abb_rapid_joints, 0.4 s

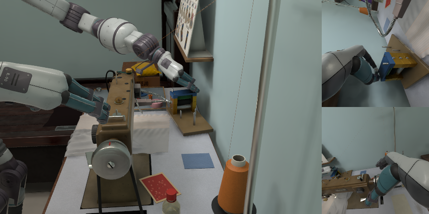R joints 11 31 32 112 71 -84 21, 552 -452 306, 12 70 -71, 98 -18 0, 119, tips 21 -14 152, 30 130 154, 6 130 155. L joints 55 39 -64 85 31 -21 -29, 841 146 119, 75 15 -64, -29 95 -11, 10, tips 20 -40 153, 23 -85 155, 9 -56 79. Torso joints 556. Base. Camera 750 -984 547, -3 91 -41, 100 3 -2
T_ROB_R: MoveAbsJ [11.1,31.5,32.0,111.8,71.2,-84.3,21.2], vmax, fine, tool0;
T_ROB_R: g_MoveTo 119.0;
T_ROB_R: Set_thumb [21.4,-13.6,151.9];
T_ROB_R: Set_index [29.9,129.6,153.6];
T_ROB_R: Set_middle [5.8,130.3,154.5];
T_ROB_L: MoveAbsJ [55.1,39.1,-64.2,85.3,31.2,-21.1,-28.6], vmax, fine, tool0;
T_ROB_L: g_MoveTo 9.9;
T_ROB_L: Set_thumb [19.7,-39.9,153.4];
T_ROB_L: Set_index [23.0,-84.5,154.7];
T_ROB_L: Set_middle [9.0,-55.9,78.5];
Set_torso [555.9];
Set_base [0.0,0.0,0.0];

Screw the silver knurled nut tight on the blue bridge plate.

T_ROB_R: Set_thumb [21.3,-13.4,152.0];
T_ROB_R: Set_index [30.0,129.5,153.6];
T_ROB_R: Set_middle [5.7,130.2,154.5];
T_ROB_L: MoveAbsJ [55.3,39.0,-64.3,85.1,31.4,-21.0,-28.7], vmax, fine, tool0;
T_ROB_L: g_MoveTo 16.2;
T_ROB_L: Set_thumb [21.0,-33.2,153.3];
T_ROB_L: Set_index [23.1,-86.2,154.6];
T_ROB_L: Set_middle [9.0,-53.7,87.4];
Set_base [-0.1,0.1,0.0];
